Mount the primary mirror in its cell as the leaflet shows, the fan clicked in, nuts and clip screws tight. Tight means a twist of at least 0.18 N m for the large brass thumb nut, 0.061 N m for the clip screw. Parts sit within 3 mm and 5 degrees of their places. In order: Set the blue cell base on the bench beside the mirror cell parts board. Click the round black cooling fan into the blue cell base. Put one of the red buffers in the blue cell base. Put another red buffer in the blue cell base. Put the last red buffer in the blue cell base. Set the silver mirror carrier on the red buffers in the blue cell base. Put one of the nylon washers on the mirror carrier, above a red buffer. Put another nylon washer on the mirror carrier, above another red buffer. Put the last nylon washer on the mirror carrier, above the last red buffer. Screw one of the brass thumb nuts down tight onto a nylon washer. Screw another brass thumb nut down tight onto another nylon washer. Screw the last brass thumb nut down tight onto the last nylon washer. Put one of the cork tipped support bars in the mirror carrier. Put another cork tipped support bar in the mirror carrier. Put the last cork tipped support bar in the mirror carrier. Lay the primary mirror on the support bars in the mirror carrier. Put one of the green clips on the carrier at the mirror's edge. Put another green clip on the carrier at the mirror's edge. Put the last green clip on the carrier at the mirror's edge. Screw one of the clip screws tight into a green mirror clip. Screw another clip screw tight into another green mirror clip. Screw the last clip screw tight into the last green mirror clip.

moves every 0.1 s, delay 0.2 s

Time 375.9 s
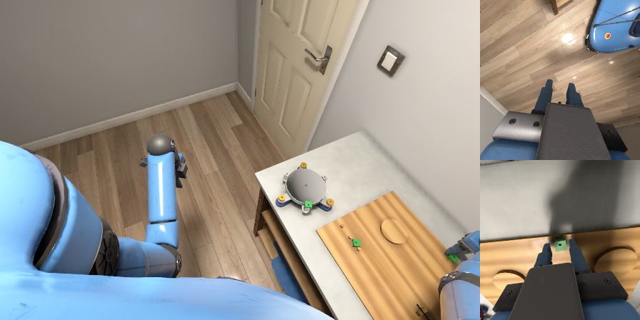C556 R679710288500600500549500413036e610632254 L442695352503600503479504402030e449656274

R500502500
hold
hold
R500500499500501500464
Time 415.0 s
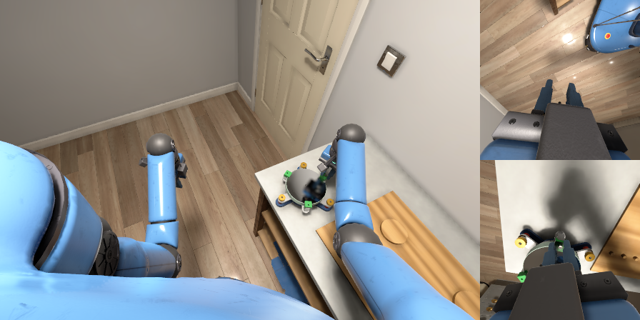C556 R581695360500600500587500451016e565638281 L442695353503600503479504402030e449656274

R500500500500445500500
R500499500500446500500
R500499500500446500500
R500500500500446500500
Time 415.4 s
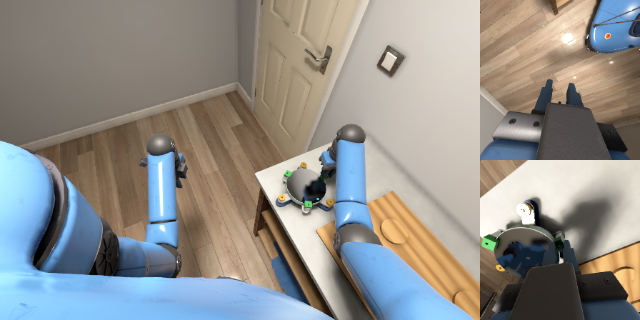C556 R581695360500600500595500532016e565639281 L442695353503600503479504402030e449656274

R500500500500446500500
R500500500500446500500
R500500500500446500500
R500499499500446499500
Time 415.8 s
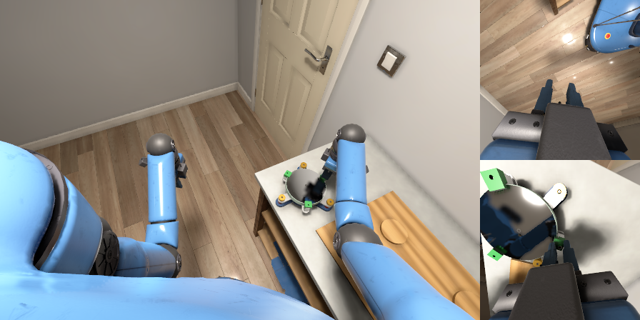C556 R581695360499600500549500587016e565638281 L442695352503600503479504402030e449656274

R500500499500445499500
R499500499500445500500
R500500500500446500500
R500501500500446500500
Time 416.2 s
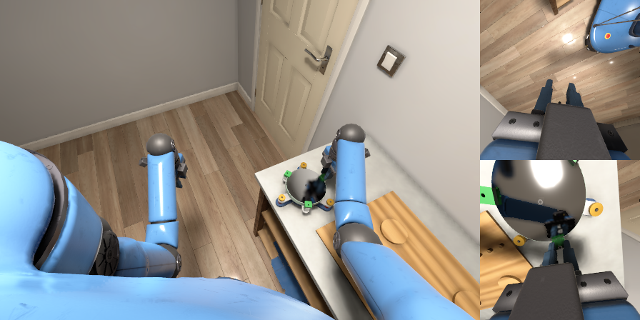C556 R581695359500600500468500595016e565638281 L442695352503600503479504402030e449656274

R500501500500450500484
R500500500500469500500
R500500500500489500500
hold
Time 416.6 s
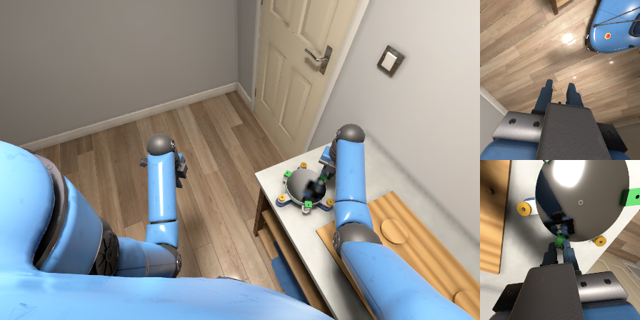C556 R581695360500600500411500545016e565638281 L442695352503600503479504402030e449656274

hold
hold
R500500500500504500500
R500500500500523500500
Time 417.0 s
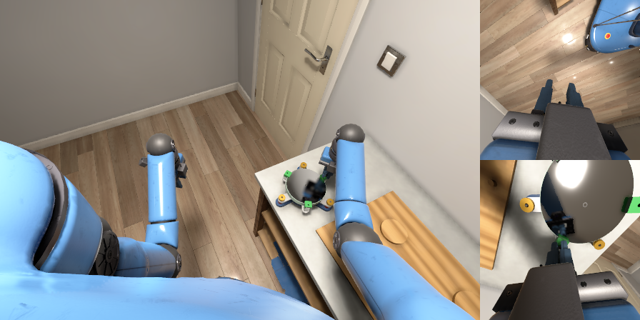C556 R581695360500600500410500543006e565638282 L442695353503600503479504402030e449656274

R500500500500544500500
R500500500500553500500
R499500500500554500500
R499500500500554500500
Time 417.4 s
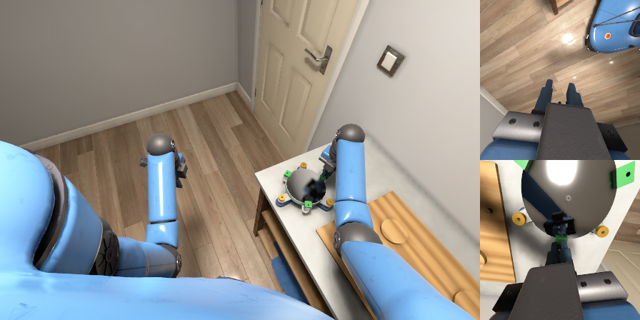C556 R581696360500600499438500578006e565638282 L442695353503600503479504402030e449656274

R499500500500554500500
R499500500500554500500
R499500500500554500500
R499500500500554500500
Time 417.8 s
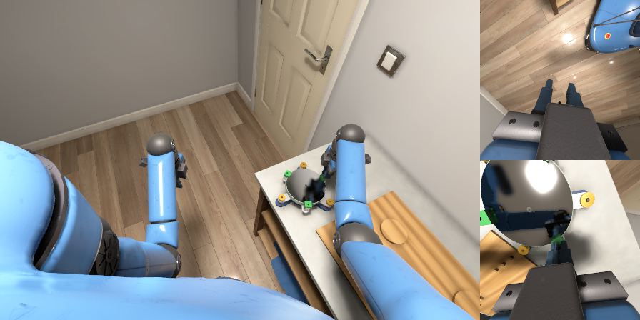C556 R581696360500600500516500599006e565638282 L442695353503600503479504402030e449656274

R500500500500555500500
R500500500500554500500
R500500501501554500500
R500500501501554500500
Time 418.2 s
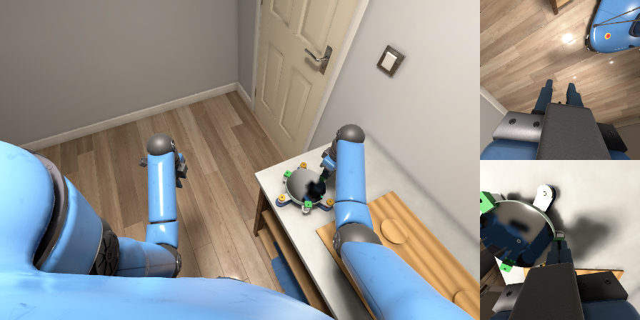C556 R581696359500600500584500554006e565638281 L442695353503600503479504402030e449656274

R500500501500554500500
R500500501500555500500
R500500501501555500500
R500500501501554500500
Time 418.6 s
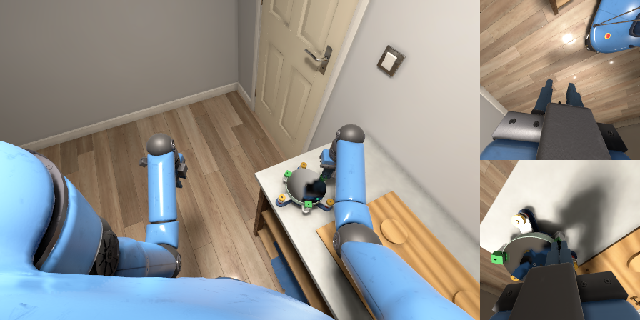C556 R581696360500600500594500465006e565638282 L442695353503600503479504402030e449656274

R500500500500554500500
R500500500500554500500
R500500500500554500500
R500500500500554500500
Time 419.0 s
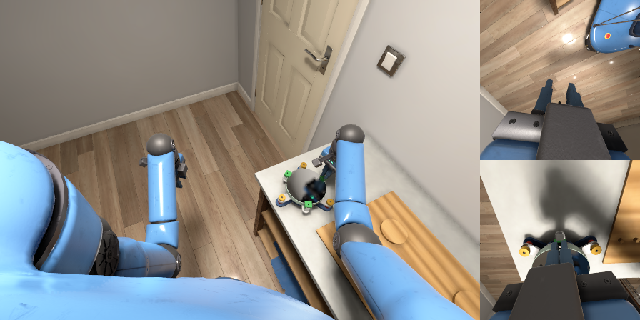C556 R581696359500600500537500407006e565638281 L442695353503600503479504402030e449656274

R500500500500554500500
R500500500500555500500
R500500500501555500500
R500500500501554500500
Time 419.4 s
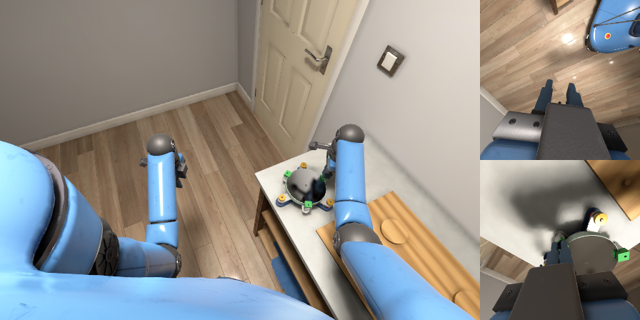C556 R581696360500600499456500410006e565638282 L442695353503600503479504402030e449656274

R500500500500554500500
R500500500500554500500
R500500500500551500514
R500500500500531500510
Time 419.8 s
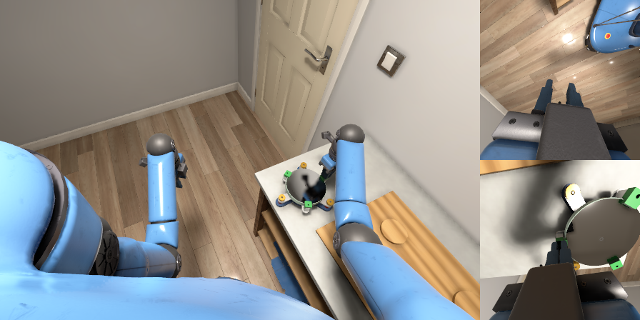C556 R581696360500600500404500472006e565638282 L442695353503600503479504402030e449656274

R500500500500511500500
hold
hold
hold
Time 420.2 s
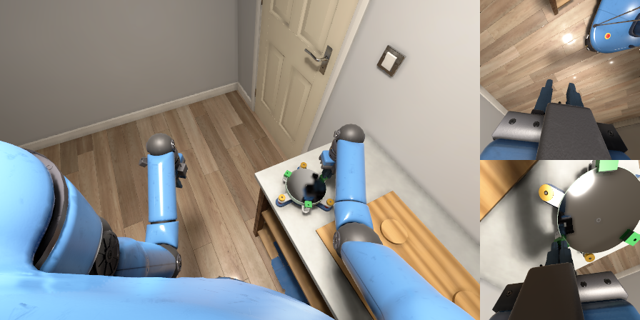C556 R581696360500600500400500500010e565638282 L442695353503600503479504402030e449656274

R500500499
hold
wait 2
R500499500500477500500
R500498500500453500500
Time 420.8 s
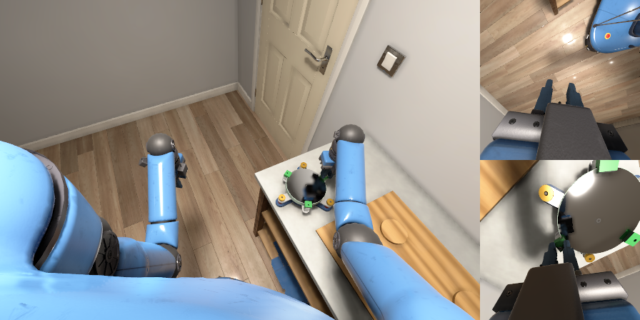C556 R581696359500600500400500500016e565638281 L442695353503600503479504402030e449656274

R500498500500446500500
R500499500500446500500
R500500500500446500500
R500500500500446500500
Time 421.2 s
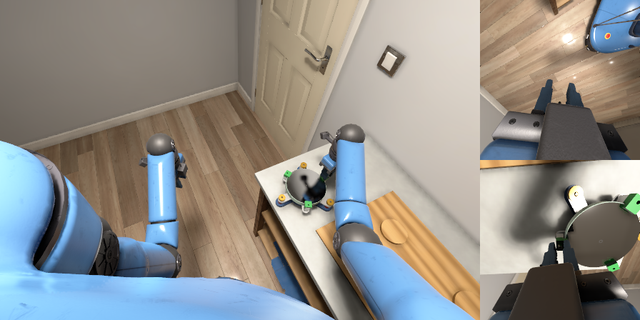C556 R581695359500600500428500431016e565638281 L442695352503600503479504402030e449656274

R500500500500446500500
R500500500500446500500
R500500500500445500500
R500499499500446500500
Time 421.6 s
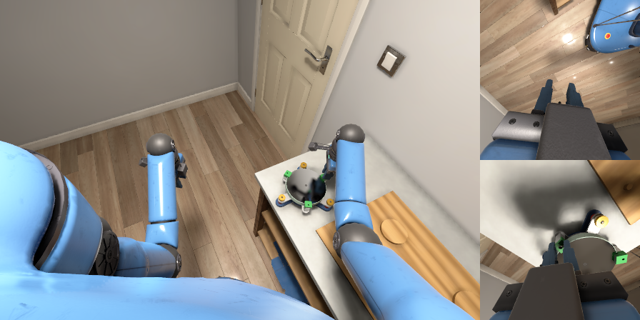C556 R581695360500600500503500400016e565638281 L442695352503600503479504402030e449656274

R500499499500446500500
R500500500500446500500
R500500500500446500500
R500499500500446500500
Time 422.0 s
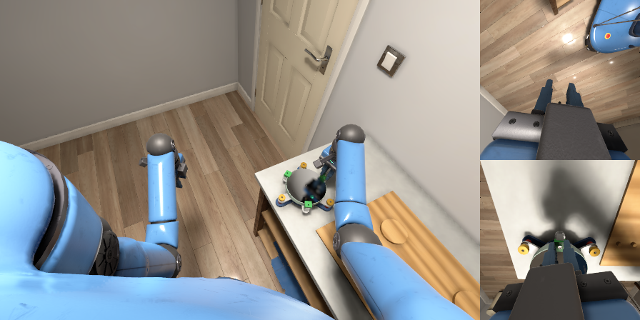C556 R581695359500600500576500435016e565639281 L442695353503600503479504402030e449656274

R500499500500445500500
R500500500500445500500
R500500500500446500500
R500499500500446500500
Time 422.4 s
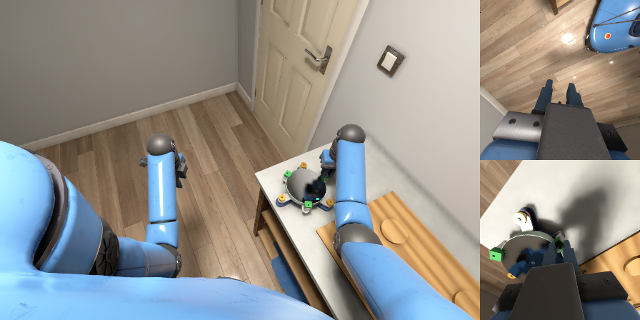C556 R581695360500600500599500513016e565638281 L442695352503600503479504402030e449656274

R500499500500446499500
R500500499500446499500
R500500499500446500500
R500500500500446500500
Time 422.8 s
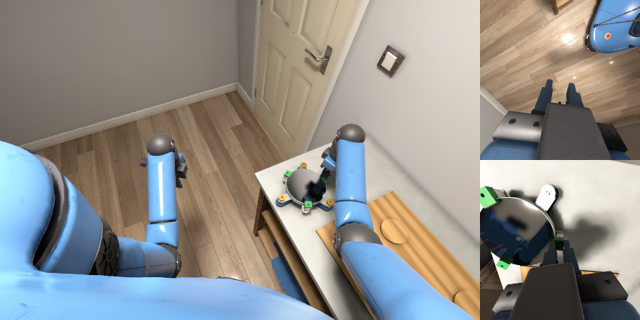C556 R581695360500600500566500575016e565638281 L442695352503600503479504402030e449656274

R500500500500446500500
R500500500500445500500
R500500500500445500500
R500500500500446500500
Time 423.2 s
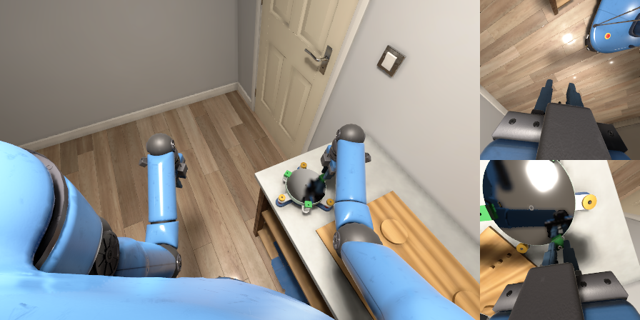C556 R581695360500600500489500599016e565638281 L442695352503600503479504402030e449656274

R500501499500446500500
R500501499500450500484
R500500500500469500500
R500500500500489500500
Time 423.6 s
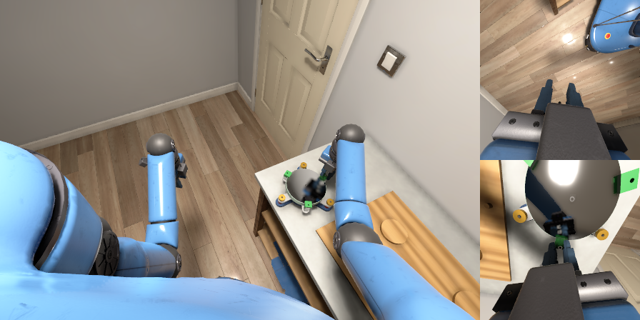C556 R581696359500600499415500552016e565638281 L442695352503600503479504402030e449656274

hold
hold
hold
R500500500500504500500
R500500500500523500500
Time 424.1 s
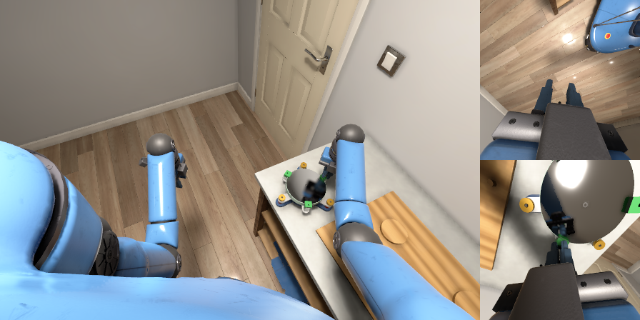C556 R581696360500600500410500543007e565638282 L442695352503600503479504402030e449656274

R500500500500544500500
R500500500500553500500
R499500500500554500500
R499500500500554500500
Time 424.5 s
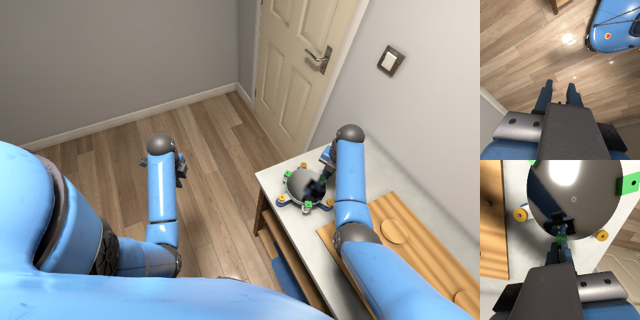C556 R581696360500600500431500572007e565638282 L442695353503600503479504402030e449656274

R499500500500554500500
R500500500500554500500
R500500500500554500500
R500500500501554500500
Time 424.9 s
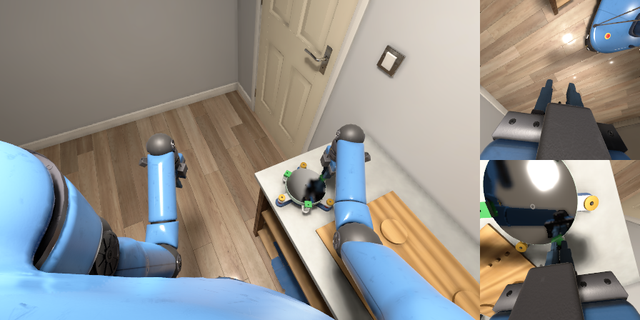C556 R581696360500600500516500599007e565638282 L442695353503600503479504402030e449656274

R499500500501554500500
R500500500500555500500
R500500500500554500500
R500500501500554500500
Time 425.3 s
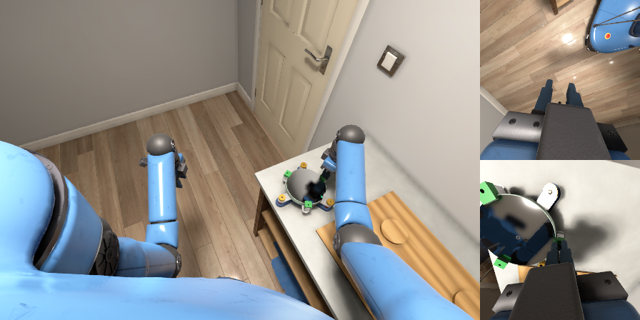C556 R581696359500600500578500563007e565639281 L442695353503600503479504402030e449656274

R500500501500554500500
R500500501501554500500
R500500500501555500500
R500500500501555500500
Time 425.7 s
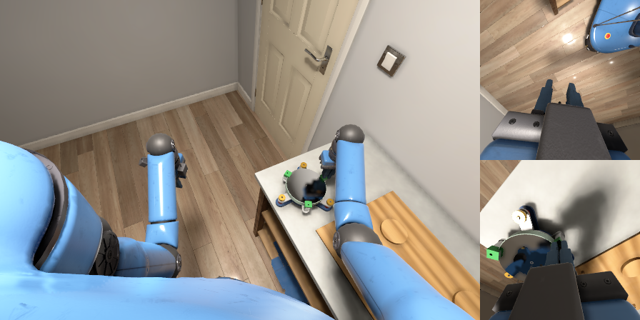C556 R581696360500600500597500475007e565638282 L442695353503600503479504402030e449656274

R500500500500554501500
R500500500500554501500
R500500500500554500500
R500501500500554500500
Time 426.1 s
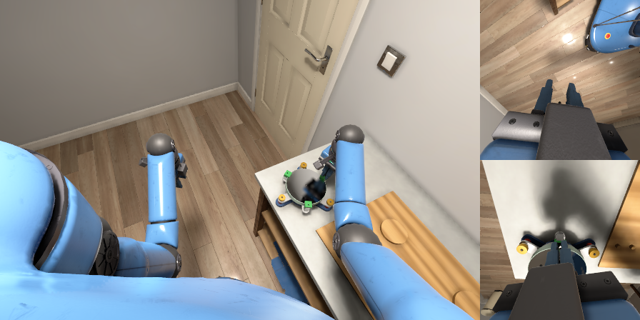C556 R581696359500600500556500417007e565638281 L442695353503600503479504402030e449656274

R500501500500554500500
R500501500500555500500
R500501500500554500500
R500501500500554500500
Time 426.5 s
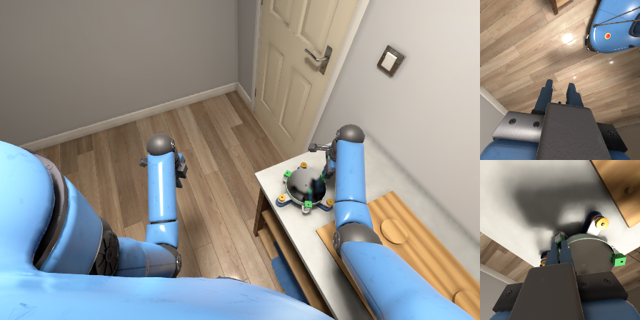C556 R581696360500600500466500406007e565638282 L442695353503600503479504402030e449656274

R500501500500555500500
R500501500500554500500
R500501500500550500515
R500501500500531500509
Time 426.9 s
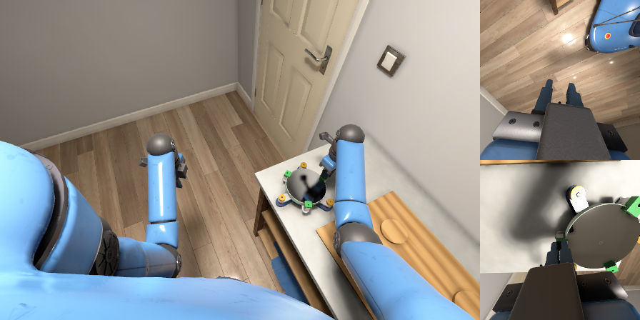C556 R581696360500600500407500462007e565638282 L442695353503600503479504402030e449656274

R500501500500511500500
hold
hold
hold
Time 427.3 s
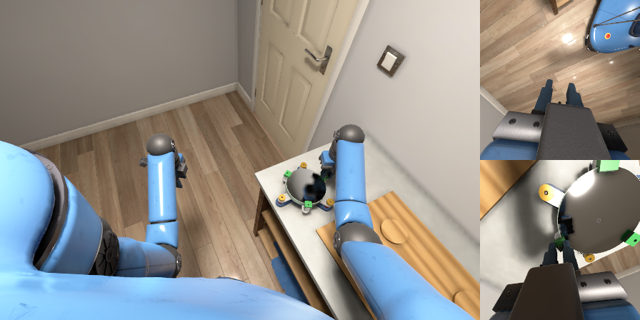C556 R581696360500600500400500500022e565638282 L442695353503600503479504402030e449656274

R500499499
hold
hold
hold
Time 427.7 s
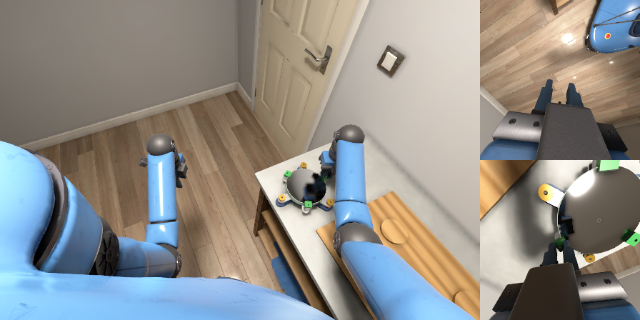C556 R581696360500600500400500500016e565638281 L442695352503600503479504402030e449656274

hold
R500499500500477500500
R500498500500453500500
R500498500500446500500
R500499500500446500500
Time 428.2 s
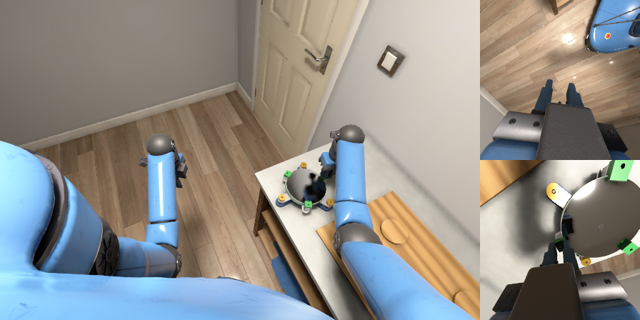C556 R581696359500600500403500475016e565638281 L442695352503600503479504402030e449656274

R500500500500446500500
R500500500500446500500
R500500500500446500500
R500500499500446500500
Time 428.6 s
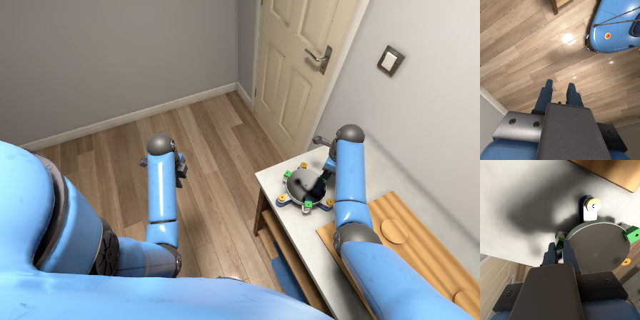C556 R581696360500600500462500407016e565638282 L442695352503600503479504402030e449656274

R500499499500445500500
R500499500500446500500
R500500500500446500500
R500500500500446500500
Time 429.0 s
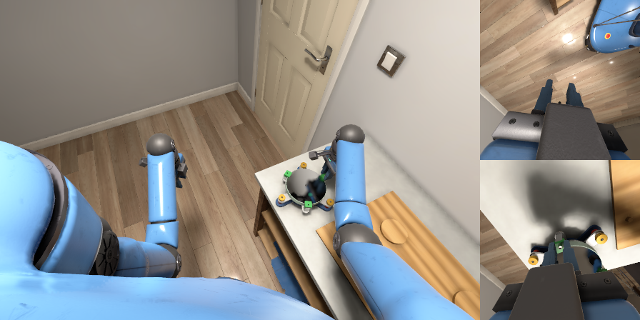C556 R581696360500600500543500410016e565638281 L442695353503600503479504402030e449656274

R500500500500446500500
R500499500500445500500
R500499500500445500500
R500500500500446500500
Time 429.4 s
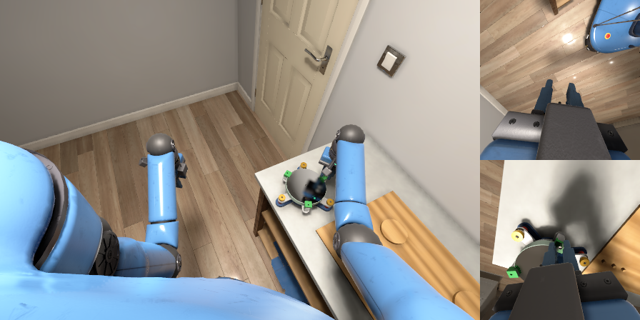C556 R581696360500600500596500471016e565638281 L442695352503600503479504402030e449656274

R500500500500446500500
R500500500500446500500
R500500499500446500500
R500499499500446500500
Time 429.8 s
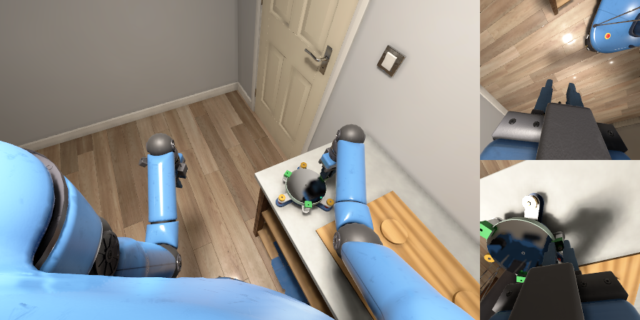C556 R581696360499600500586500551016e565638281 L442695353503600503479504402030e449656274

R500499500500446500500
R500500500500446500500
R500500500500445500500
R500500500501446500500
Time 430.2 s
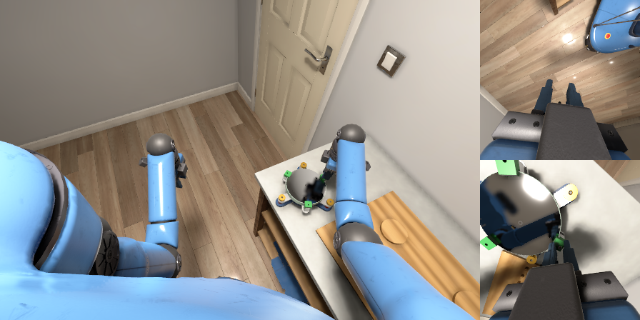C556 R581696360499600500530501595016e565638282 L442695353503600503479504402030e449656274

R500500500501446500500
R500501499500445499500
R500500499500446499500
R499500500500450500484
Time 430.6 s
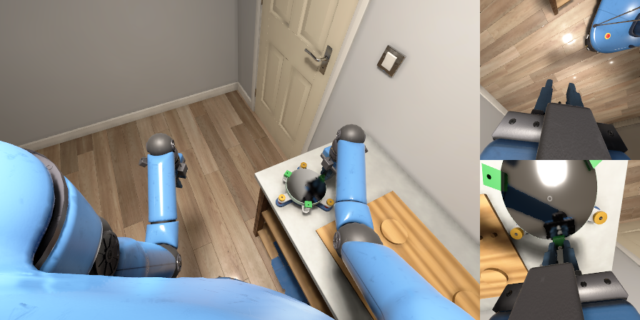C556 R581696360500600500450500586016e565638281 L442695352503600503479504402030e449656274

R500500500500468500500
R500500500
hold
hold
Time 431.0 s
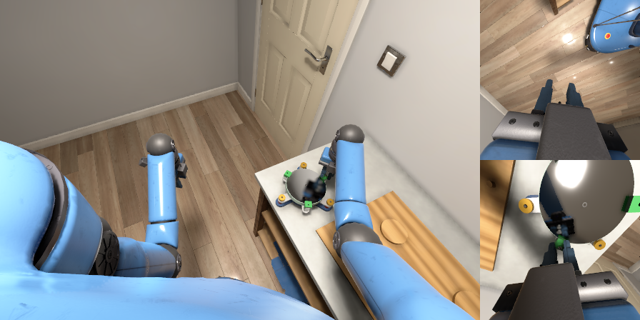C556 R581696359500600500410500543008e565638281 L442695352503600503479504402030e449656274

hold
R500500500500504500500
R500500500500523500500
R500500500500543500500
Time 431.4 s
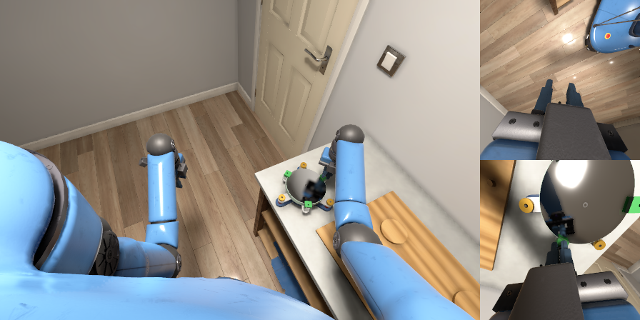C556 R581696360500600500411500546006e565638282 L442695353503600503479504402030e449656274

R500500500500552501500
R500501500500554501500
R500501500500554500500
R500501500500554500500
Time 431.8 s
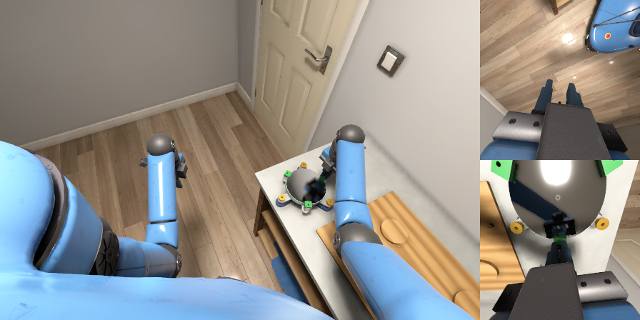C556 R581696360499600500455500589006e565638282 L442695353503600503479504402030e449656274

R500501500500554500500
R500501500500554500500
R500501500500554500500
R500501500500555500500
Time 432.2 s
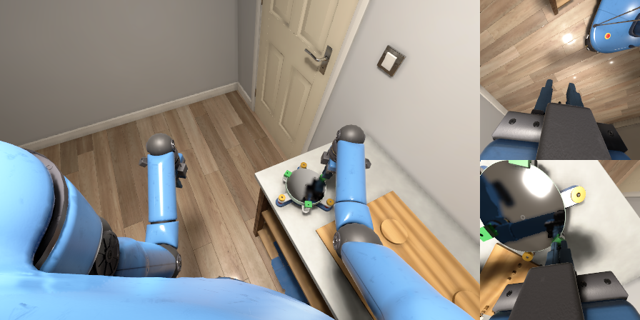C556 R581696360500600500536500593006e565638281 L442695353503600503479504402030e449656274

R500501500500555500500
R500501500500554500500
R500501500500554500500
R500501500500554500500
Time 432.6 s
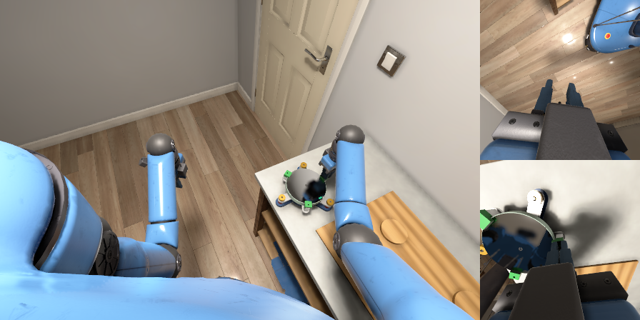C556 R581696360500600500597500526006e565639281 L442695353503600503479504402030e449656274

R500501500500554500500
R500501500500554500500
R500501500500555500500
R500501500501554500500
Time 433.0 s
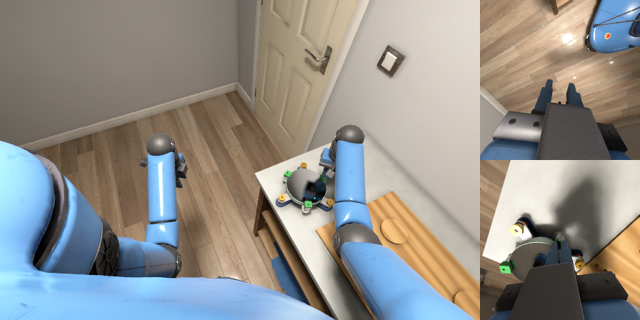C556 R581696360501600500584500446006e565638281 L442695353503600503479504402030e449656274

R500501500501554500500
R500501500500554501500
R500501500500554501500
R500501500500554500500
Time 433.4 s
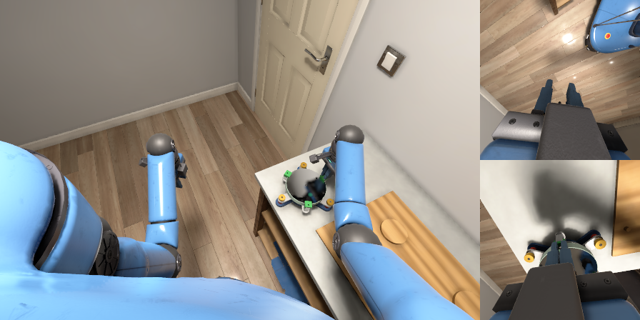C556 R581696360501600500527500404006e565639281 L442695353503600503479504402030e449656274

R500501500500555500500
R500501500500554500500
R500501500500554500500
R500501500500554500500
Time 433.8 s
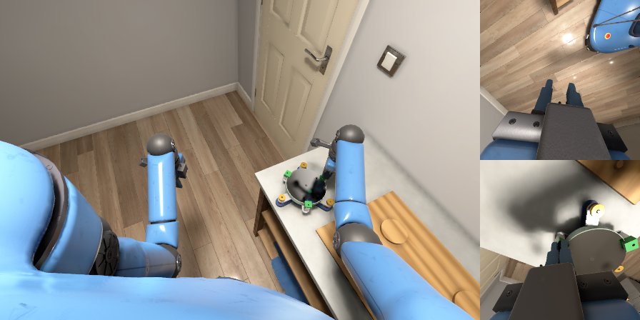C556 R581696360500600500447500415006e565638282 L442695353503600503479504402030e449656274

R500501500500554500500
R500501500500551500514
R500501500500532500510
hold
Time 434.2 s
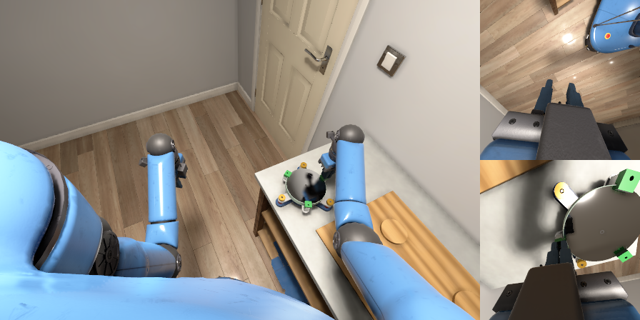C556 R581696360500600500401500490006e565638282 L442695353503600503479504402030e449656274

R500502499500501500500
R500500500
hold
hold
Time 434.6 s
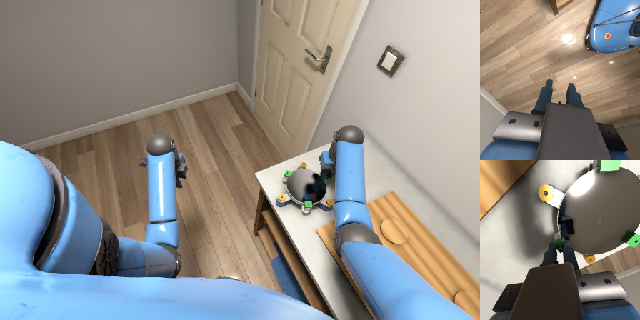C556 R581697359500600500400500499016e565638281 L442695352503600503479504402030e449656274

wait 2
R500499500500477500500
R500498500500454500500
R500498500500447500500
R500499500500446500500
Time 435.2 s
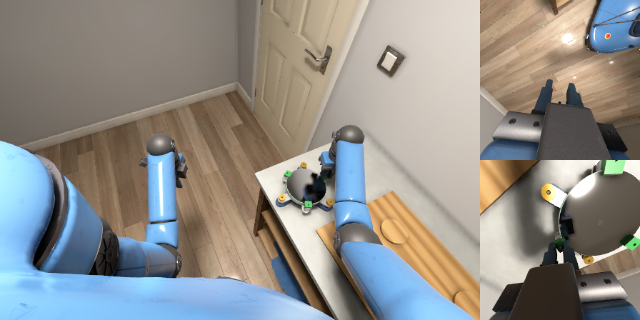C556 R581696359500600500401500485016e565638281 L442695353503600503479504402030e449656274

R500499500500445500500
R500500500500446500500
R500500499500446500500
R500500499500446500500
